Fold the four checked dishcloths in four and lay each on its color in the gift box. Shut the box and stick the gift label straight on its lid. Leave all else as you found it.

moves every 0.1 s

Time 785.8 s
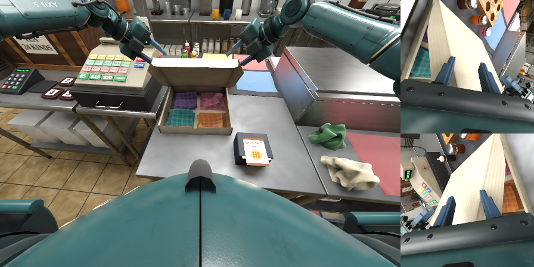C552 R532560385445573540570567476049e601530300 L462560388559572536571432518046e403513300 E500552

R500509490 L498510490501500500500
R500509490501499500500 L498510490e492497493
R500509490 L499509490501500500500
R501509490501500500497 L500509491501500500496
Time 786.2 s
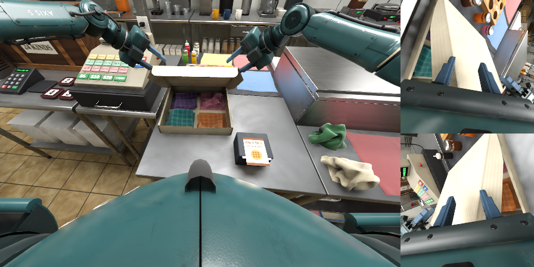C552 R532563381444572541571567477049e605532297 L461564385559572537571432517046e399512297 E500552

R500509491 L500510491
R499510491501500500497 L500511491
R500512492 L499511492501500500500
R500513492 L499512491
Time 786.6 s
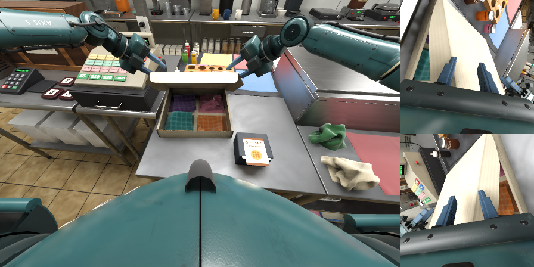C552 R532568377445572542571567478043e608533295 L461568381559571538571432516042e396513295 E500552

R499512492501500501500e505501496 L499513491
R498510493 L499514492500501500500
R499506496 L499511495
L500505498500500500500
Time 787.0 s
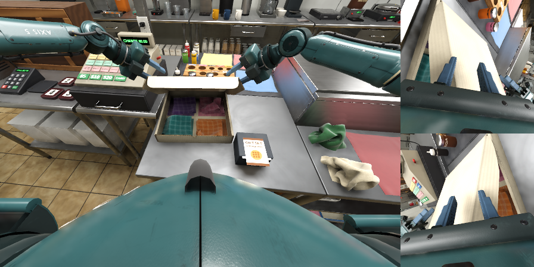C552 R532572374444571543570568479043e610534293 L460572378560570539571431515042e393514293 E500552

R500500500
hold
L500502499
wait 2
R500500501
hold
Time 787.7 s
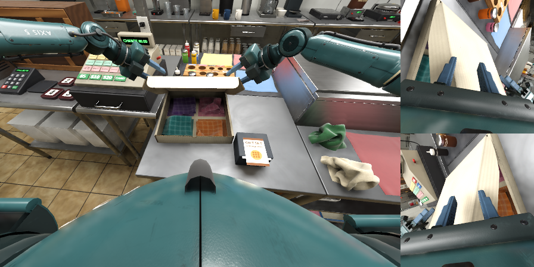C552 R532571374444571543570568479043e610534293 L460572378559570539571431515042e393514293 E500552

hold
hold
R503501498500500499515 L495503495499500500516
R506502495 L490504490
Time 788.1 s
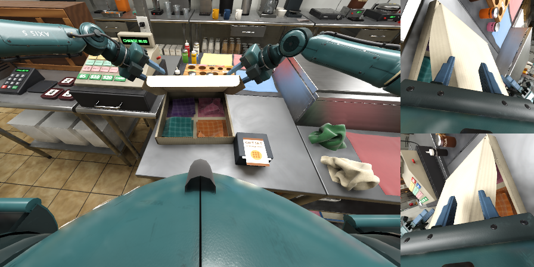C552 R533572374445571543571567479048e610534292 L459572376559571539571432515053e392514292 E500552

R508502493500500500500 L487503488
R508502492500500500517 L488501489500500500513
R505503490 L493502489e489505490
R502503488 L498502488e490506491
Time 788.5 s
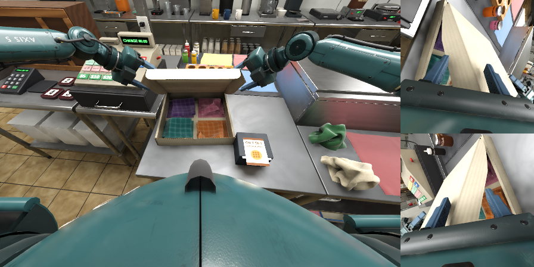C552 R535573370445571543571567479070e613535289 L455573371559571539571432515070e387515288 E500552

R501502488 L499502487e491504492
R501501487 L500500488e492502492
R501502487 L499502488e492504492
R501503488 L499502489
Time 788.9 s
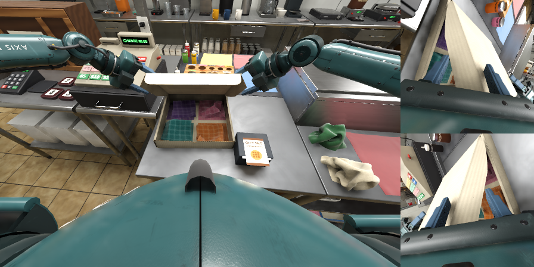C552 R536573364445571543571567479070e616535286 L455574366559571539571432515070e384517284 E500552

R500502493 L500501493
L500500497
R500500500
hold
R500500500500500500510 L500500500500500500510
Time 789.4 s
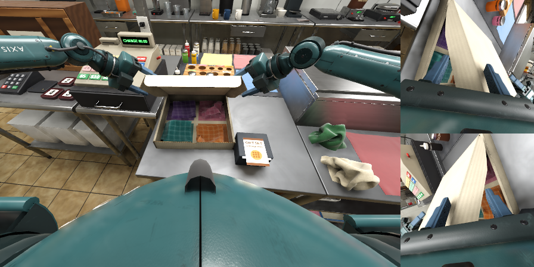C552 R536574363445571543571567479070e617535285 L455574365560570539571432515070e383517283 E500552

R498500500 L502500500
R496501500 L505501500
R494502500 L506501499
R494502499 L506502498
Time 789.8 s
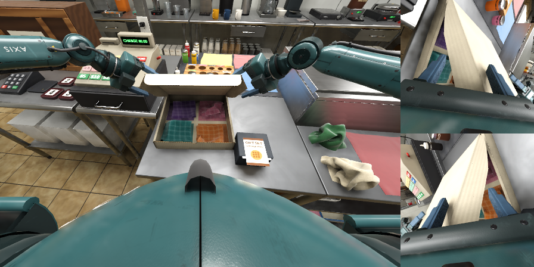C552 R534574363445571543571567479080e617535286 L456574365559570539571432515080e383516283 E500552

R494501499 L507502499
R495501500500500500506 L507501499500500500505
R495501500 L506501499
R495501500 L505500500
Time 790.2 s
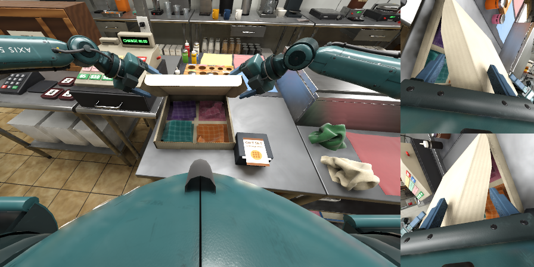C552 R532575363445571543571567479086e616535287 L459575364559570539571431515085e384516284 E500552

R495500500 L504501500
R495500500 L505501499
R495500500 L506501499
R495500500 L507501500
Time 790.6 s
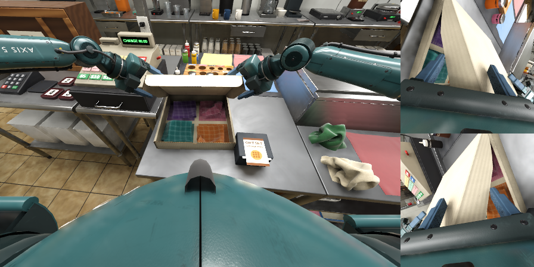C552 R530575363445572543571567479086e615535288 L460575364559571539571432516086e385515285 E500552

R493500500 L508501500
R492500500 L508501500
R491500500 L509500500
R490500500 L509500500
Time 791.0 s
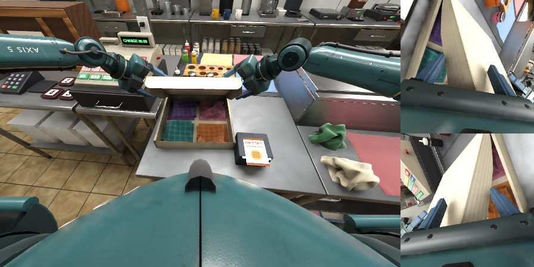C552 R528575363445572542571567479086e614535289 L463575364560571538571432516086e386515286 E500552

L507500500
R495499500
hold
hold
